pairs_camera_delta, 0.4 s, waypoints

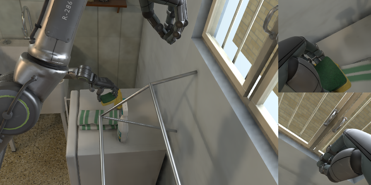R 60 -141 567, 17 70 69, 97 -22 -1, 0, tips 18 54 146, 27 61 150, 5 59 148, -15 61 145, -33 63 130. L -195 31 1496, -3 71 71, -92 26 -30, 79, tips 18 -7 148, 25 -104 149, 5 -103 149, -15 -98 145, -33 -100 130. Camera 1190, 11 -73 -67

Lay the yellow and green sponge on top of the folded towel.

R: position x=+0 y=+0 z=+0 grip=+1 thumb thumb_x=+3 thumb_y=+23 thumb_z=-11 index index_x=-4 index_y=-17 index_z=-8 middle middle_x=+0 middle_y=-6 middle_z=-3 ring ring_x=+0 ring_y=+0 ring_z=+0 little little_x=+0 little_y=+0 little_z=+0 | L: position x=-46 y=+76 z=-4 rotation rx=-3.4 ry=+13.2 rz=+14.5 grip=-19 thumb thumb_x=+0 thumb_y=-9 thumb_z=+0 index index_x=+0 index_y=+5 index_z=+0 middle middle_x=+0 middle_y=+3 middle_z=+0 ring ring_x=+0 ring_y=+1 ring_z=+0 little little_x=+0 little_y=-1 little_z=+0
